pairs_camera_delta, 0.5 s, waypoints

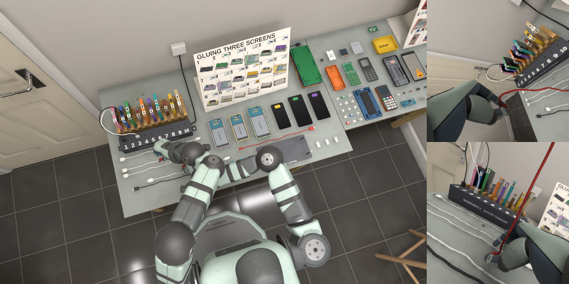R -133 104 1233, -47 18 86, -19 -98 11, 10, tips 13 23 104, 13 56 105, 5 36 63, -8 34 55. L -172 50 958, -32 51 80, 70 70 -17, 0, tips 13 -32 104, 14 -46 105, 6 -38 52, -8 -36 47. Base. Camera 1253, 2 -26 -96

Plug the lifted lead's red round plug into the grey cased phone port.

R: position x=+7 y=-1 z=-1 rotation rx=-3.1 ry=+0.0 rz=-1.8 grip=+1 thumb thumb_x=+0 thumb_y=-1 thumb_z=+0 index index_x=-1 index_y=+0 index_z=+0 middle middle_x=+0 middle_y=+0 middle_z=+0 ring ring_x=+0 ring_y=+0 ring_z=+0 | L: position x=+0 y=+0 z=+2 thumb thumb_x=+3 thumb_y=-25 thumb_z=-12 index index_x=+4 index_y=+22 index_z=-11 ring ring_x=+0 ring_y=+0 ring_z=+0 | base forward=+0 left=+0 turn_left=+0.0
